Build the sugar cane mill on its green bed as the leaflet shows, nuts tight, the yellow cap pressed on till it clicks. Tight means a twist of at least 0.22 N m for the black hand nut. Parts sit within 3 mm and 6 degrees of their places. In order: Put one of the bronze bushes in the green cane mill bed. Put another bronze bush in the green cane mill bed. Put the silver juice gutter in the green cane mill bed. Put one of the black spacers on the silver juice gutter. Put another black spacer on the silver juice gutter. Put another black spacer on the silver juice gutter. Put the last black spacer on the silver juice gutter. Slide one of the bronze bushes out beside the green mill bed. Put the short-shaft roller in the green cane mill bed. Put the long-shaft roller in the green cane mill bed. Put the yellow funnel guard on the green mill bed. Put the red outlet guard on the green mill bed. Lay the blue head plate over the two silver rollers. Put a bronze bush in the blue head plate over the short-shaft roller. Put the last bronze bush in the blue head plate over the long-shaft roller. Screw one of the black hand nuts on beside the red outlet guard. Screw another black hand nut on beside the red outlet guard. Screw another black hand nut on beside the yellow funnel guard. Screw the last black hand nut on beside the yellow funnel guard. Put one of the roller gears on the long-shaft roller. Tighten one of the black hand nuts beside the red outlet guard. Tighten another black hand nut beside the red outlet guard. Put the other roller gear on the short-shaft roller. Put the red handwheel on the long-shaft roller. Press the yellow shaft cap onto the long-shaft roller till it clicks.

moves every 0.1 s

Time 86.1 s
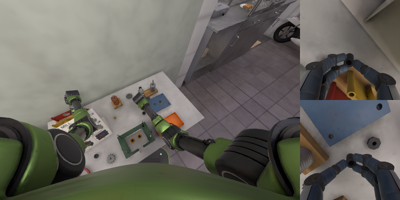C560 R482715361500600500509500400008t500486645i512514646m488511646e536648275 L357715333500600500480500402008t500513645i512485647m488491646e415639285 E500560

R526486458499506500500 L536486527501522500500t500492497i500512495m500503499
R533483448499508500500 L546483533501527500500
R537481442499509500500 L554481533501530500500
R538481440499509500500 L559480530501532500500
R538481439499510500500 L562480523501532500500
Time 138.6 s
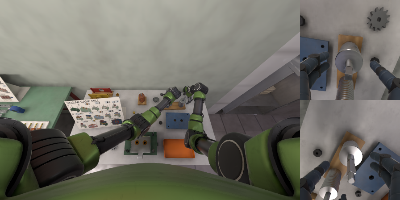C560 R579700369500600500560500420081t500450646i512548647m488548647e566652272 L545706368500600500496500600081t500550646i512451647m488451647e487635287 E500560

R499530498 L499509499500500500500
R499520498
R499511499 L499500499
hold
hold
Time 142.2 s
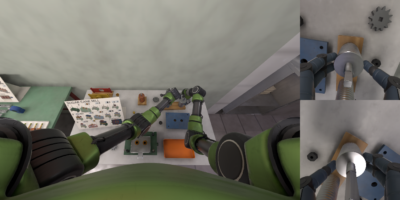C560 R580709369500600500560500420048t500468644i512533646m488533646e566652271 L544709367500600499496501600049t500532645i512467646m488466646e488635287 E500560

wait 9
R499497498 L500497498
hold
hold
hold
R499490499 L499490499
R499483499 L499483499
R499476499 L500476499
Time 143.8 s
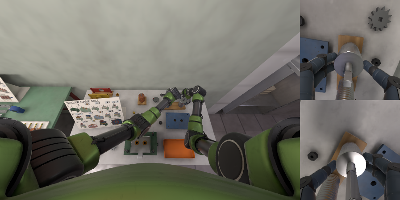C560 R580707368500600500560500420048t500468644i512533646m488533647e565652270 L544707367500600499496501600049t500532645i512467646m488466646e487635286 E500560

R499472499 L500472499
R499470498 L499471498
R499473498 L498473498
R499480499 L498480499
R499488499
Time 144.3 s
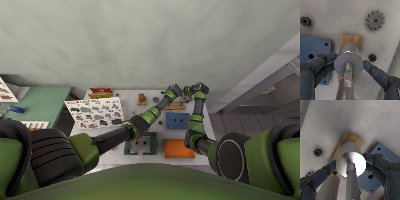C560 R580699368500600500560500420048t500468644i512533646m488533647e565652271 L544698367500600500496500600049t500532645i512467646m488466646e486637285 E500560

hold
hold
hold
hold
L490494488501497500500
L481492478502494500500
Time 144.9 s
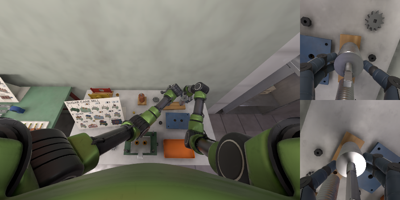C560 R580698368500600500560500420048t500468644i512533646m488533647e565652271 L544698367500600500495500600049t500532645i512467646m488466646e486637285 E500560

Rt500534487m500471491 L469489465503491500500
L462486456504490500500
L457484451504489500500
L456483449504489500500
L456481449504489500500
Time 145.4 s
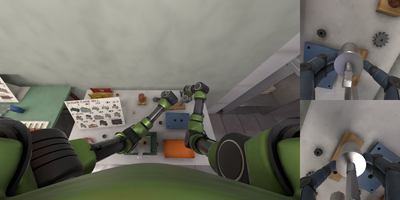C560 R580698368500600500560500420048t500468644i512533646m488533647e566652271 L530694351500600505482495598049t500532645i512467646m488466646e473649269 E500560

L457480450504490501500
L458479449504491501500
L458479449504492502500
L458478449504493502500
L458478449504494502500
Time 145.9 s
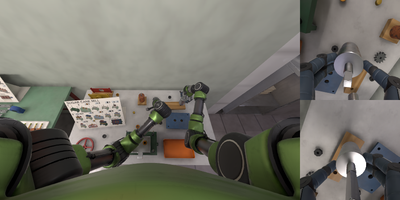C560 R580698368500600500560500420048t500468644i512533646m488533647e566652271 L515687333498599511471489595049t500532645i512467646m488466646e457655252 E500560

L459478448504494502500
L460479448503495502500
L463480448502496501500
L466483447
L473489445498500499500t500467488i500530491m500531491
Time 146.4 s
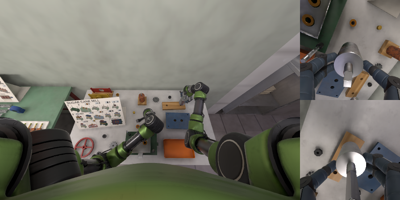C560 R580698368500600500560500420048t500468644i512533646m488533647e566652272 L500680313496599515464484592049t500532645i512467646m488466646e440655239 E500560

L479495443495503498500
L487502444493505498500
L492506448492506498500
L495509452491506498500
L496511457491506498500
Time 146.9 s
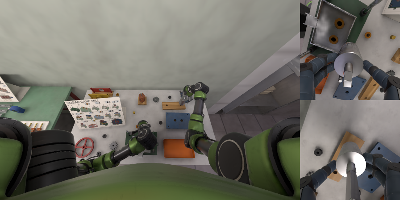C560 R580698369500600500560500420048t500468644i512533646m488533647e566652272 L493680290499600508469493595049t500532645i512467646m488466646e425652233 E500560

L496511463492505499500
L496509469493504499500
L497505479495503500500
hold
hold
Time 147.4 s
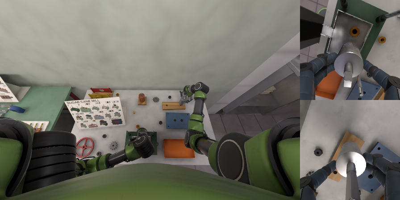C560 R580698369500600500560500420048t500468644i512533646m488533647e566652272 L492684279501600499474501597048t500532645i512467646m488466646e418651234 E500560

hold
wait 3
L499498498
L500499498
hold
hold
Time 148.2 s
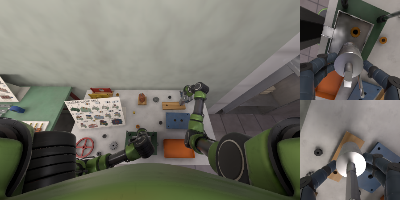C560 R580698369500600500560500420048t500468644i512533646m488533647e566652272 L492685278500600498474502597048t500532645i512467646m488466646e418650234 E500560

L499497499500500499500
hold
hold
L499498497501500498500
L498500496501500497500
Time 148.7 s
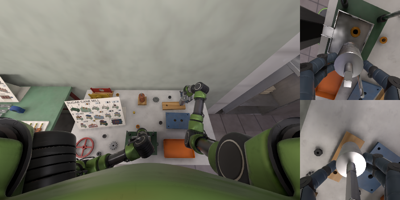C560 R580698369500600500560500420048t500468644i512533646m488533647e566652272 L492685278501600498474502597048t500532645i512467646m488466646e417650233 E500560

L498501496501500497500
L498502496
L499503497
L499504498500500499500
L499505499
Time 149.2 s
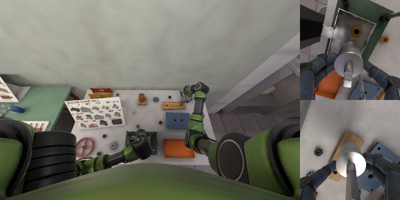C560 R580698369500600500560500420048t500468644i512533646m488533647e566652272 L492687278504600499474502597048t500532645i512467646m488466646e415649233 E500560

L499507499
L499508498
L500508498
L500505498
hold
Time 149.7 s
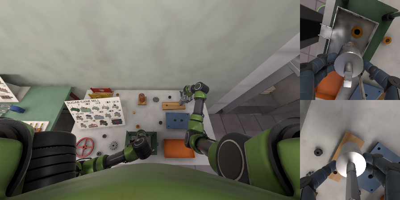C560 R580698369500600500560500420048t500468644i512533646m488533647e566652272 L492691278504600499474502597048t500532645i512467646m488466646e414649232 E500560

hold
hold
L499499499t500475493i500522494m500524494
Lt500491499i500508499m500508499
Rt500533488m500471490 L499498499t500501500i500499500m500499500
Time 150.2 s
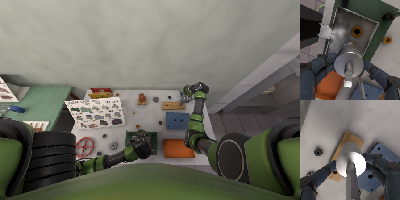C560 R580698369500600500560500420048t500468644i512533646m488533647e566652272 L492692278504600499474502597049t500533645i512467646m488466647e414649232 E500560

Lt500502500i500498500m500498500
Lt500503500i500497500m500497500
L499497499t500503500i500496500m500496500
L499489498t500510500i500490500m500491500
L499478498i500492500
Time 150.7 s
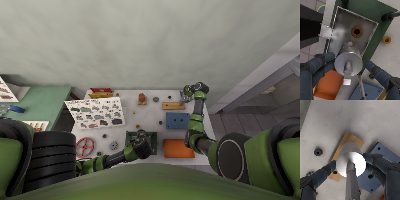C560 R580698369500600500560500420048t500468645i512533646m488533647e566652272 L492690278504600499474502597065t500540645i512459647m488458647e414649232 E500560

L499466498m500496500
L500458498
L500460499
L499468499
L499480499
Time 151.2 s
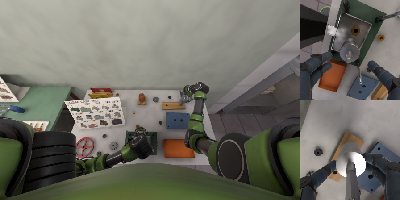C560 R580698369500600500560500420048t500468645i512533646m488533647e566652272 L492676278505600499474502597072t500545645i512456647m488456647e418650234 E500560

hold
hold
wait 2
R499494499 L499498498
R499487499e500491501 L499491498e501492500
R500478499e500482501 L499482498e501483500
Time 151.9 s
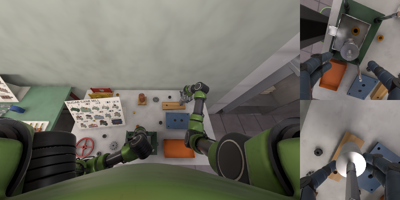C560 R580698369500600500560500420048t500468645i512533646m488533647e566652272 L492674278504600499474502597072t500545645i512456647m488456647e419651234 E500560

R500468499e500474502 L500472499e502476500
R500463498e501472502 L500467499e504473501
R499464498e500471502 L500468498e503473500
R499466499e500472502 L499470498e502473500
R499470499e500472501 L499474498e500473500
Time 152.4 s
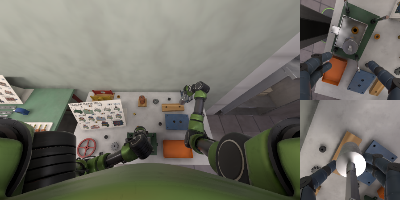C560 R580697369500600500560500420048t500468645i512533646m488533647e566652272 L492672278504600499474502597072t500545645i512456647m488456647e420651234 E500560

R499477499e500473501 L499480499e498473499
R499485499
hold
hold
hold
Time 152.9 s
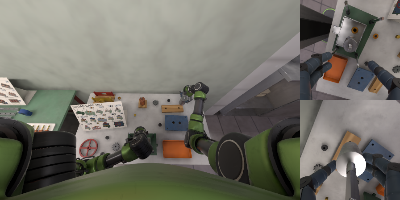C560 R580698369500600500560500420048t500468645i512533646m488533647e566652272 L492674278504600499474502597072t500545645i512456647m488456647e419651234 E500560

hold
B498503497
L499499498 B495511490
B491521481
B487531472
B483540465
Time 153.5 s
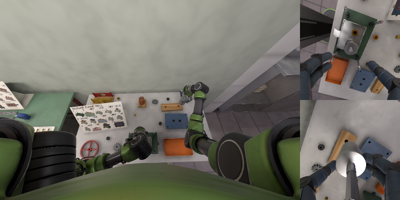C560 R579699368500600500560500420048t500468645i512533646m488533647e564652271 L490674277504600499474502597072t500545645i512456647m488456647e416651233 E500560

B479548459
B477554453
B475559448
B475562444
B474565442
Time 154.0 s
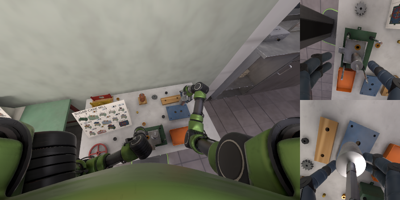C560 R580698369500600500560500420048t500468645i512533646m488533647e566652272 L491674278504600499474502597072t500545645i512456647m488456647e418651234 E500560

B474566442
B473565443
B474562445
B476558448
B478553453
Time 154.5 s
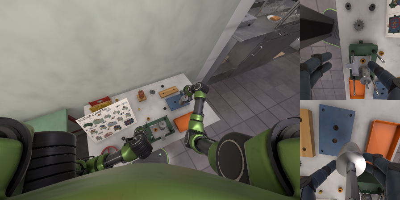C560 R580698369500600500560500420048t500468645i512533646m488533646e567652273 L492674278504600499474502597072t500545645i512456647m488456647e420651235 E500560

B481546459
B484539465
B487530473
B490520482
B495510491
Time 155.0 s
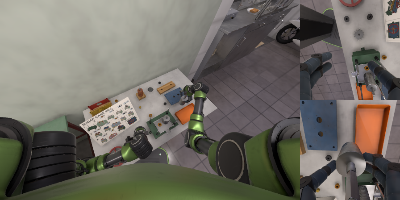C560 R581698369500600500560500420048t500468645i512533646m488533646e567652272 L492674278505600499474502597072t500545645i512456647m488456647e420651234 E500560

Rt500533489i500470490
hold
hold
hold
R498495497
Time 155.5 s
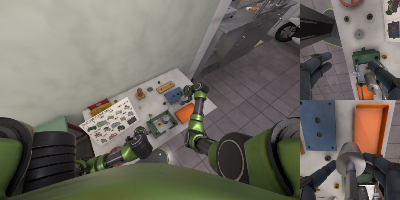C560 R580699369500600500560500420048t500467645i512532646m488533646e565652272 L491674277504600499474502597072t500545645i512456647m488456647e418651233 E500560

hold
hold
hold
hold
L502500504503495494500t500494500i500505500m500505500
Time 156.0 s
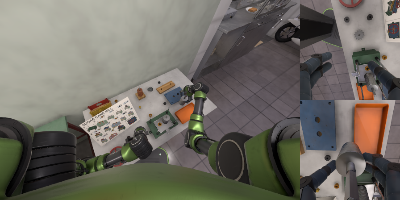C560 R580698369500600500560500420048t500467645i512532646m488533646e566652272 L492674278504600499474502597072t500545645i512456647m488456647e419651234 E500560

L504501510507489488500t500488500i500512500m500512500
L505502517511482481500t500488500i500512500m500512500
R497494497 L507502521514478477500t500488500i500512500m500512500
R491488491500498500500 L508502524515475474500t500488500i500512500m500512500
R482479483500496500500 L509503526515473473500t500488500i500512500m500512500
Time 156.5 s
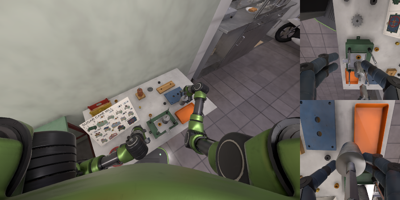C560 R580698368500600500560500420048t500467645i512532646m488533646e566652271 L495675285526595516452498588041t500529645i512471647m488470647e412648231 E500560

R472469474500493500500 L510503530513471474500t500497499i500503499m500503499
R464461467499492500500 L509504533510469475500t500486496i500511497m500512497
R460456463499490500500 L509503537505467477500t500498500i500502500m500503500
R458454461499490500500 L508503540500465479500t500487496i500511497m500512497
R457455460499490501500 L506503544497464480500t500503502i500500501m500500501
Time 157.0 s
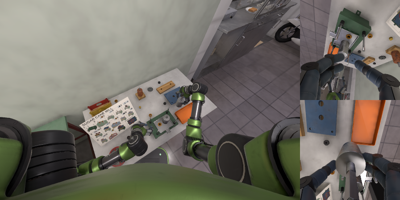C560 R568686358500600500568499426048t500467645i512532646m488533646e562654263 L499676298542581541423508564020t500518644i512481646m488481646e414648228 E500560

R456457460499490501500 L504504545495464481500t500494499i500505499m500505499
R454462458499489501500 L502504546494464481500t500487495i500511497m500511497
R452467456498488500500 L499504546494464481500t500504501i500498501m500497501
R450472454498488500500 L496503546493464481500t500508503i500495502
R449477454498488500500 L493503545493464481500
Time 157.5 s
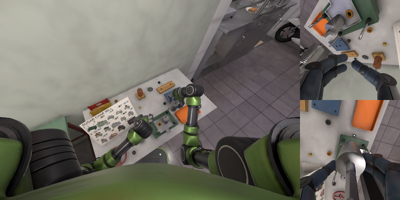C560 R548670340500600499579499439048t500467645i512532646m488533646e558656254 L500678319538572557408538513013t500515643i512485645m488485645e431653230 E500560

R448485453499488501500 L490503545493464481500
R449495453499488501500 L488503544492464481500
R456516459499489501500 L486503544492464481500
R465536467499491501500 L484503543492464481500
R476551478499494501500 L481503542493464482500
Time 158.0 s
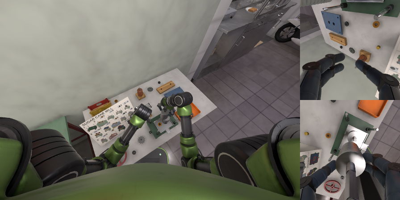C560 R529672323501600498588498452048t500467645i512532646m488533646e559656241 L495680338526570566428560465021t500520645i512481646m488481646e445656241 E500560

R485558485 L478503541493464482500
R492560492 L475503539493464481500
R497558495500499500500 L473503538493464481500
R499550497 L471503536494464481500
R499538498 L469502535494464481500
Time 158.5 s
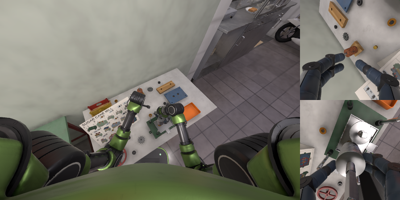C560 R525696319500600497589498455048t500467645i512532646m488532646e562655231 L485681355510572568472568432021t500520645i512481646m488481646e451655253 E500560

R500523498 L467502533495464481500
L465502532495464480500
L463503530496464480500
L461502528496464480500
R499497499 L460502525496464481500
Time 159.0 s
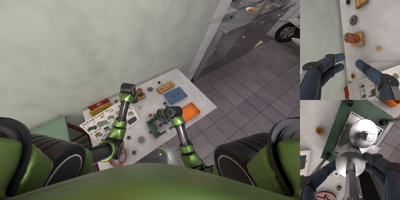C560 R525703319500600497589498455048t500467645i512532646m488532646e562655229 L470683368497576565528563428021t500520645i512481646m488481646e451654263 E500560

L459502523495464481500
L458502522495464481500
L456503520495464481500
L455503518495464481500
L455504515494464482500
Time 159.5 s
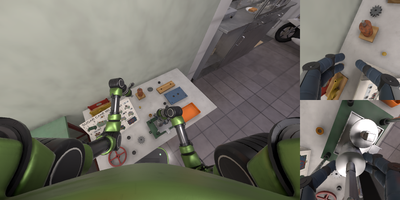C560 R525703319500600497589498455048t500467645i512532646m488532646e562655229 L453684377487583555575544451021t500520645i512481646m488481646e448652271 E500560

L454506513494464482500
L454509511493463482500
L453514508493463482500
L453518506493463483500
L452520502494463484500
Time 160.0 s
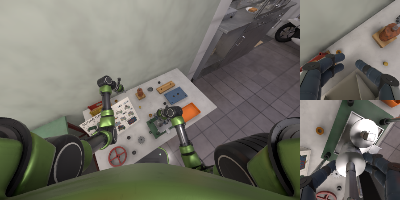C560 R525703319500600497589498455048t500467645i512532646m488532646e563655229 L436688381485590540597521489021t500520645i512481646m488481646e441650277 E500560

L452521500494463484500
L452521497495463484500
L452522496495462484500
L453522493496462485500
L453522491496462485500
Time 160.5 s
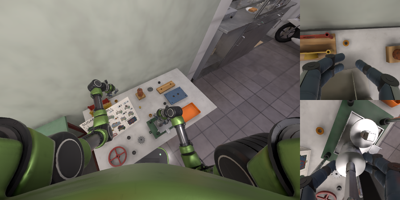C560 R525703319500600497589498455048t500467645i512532646m488532646e563655229 L415699381491597524590498544021t500520645i512481646m488481646e435648279 E500560

L454521489496462486500
L454521487495462486500
L455521485495462486500
L456522483495461486500
L457522480495461487500
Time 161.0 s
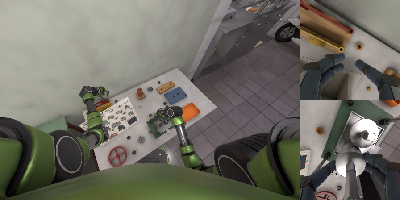C560 R525703319500600497589498455048t500467645i512532646m488532646e563655229 L396708375501599514553487584021t500520645i512481646m488481646e429648278 E500560

L458522478495461488500
L459521476496461488500
L460521474496461489500
L461522472496461489500
L463522471496461490500
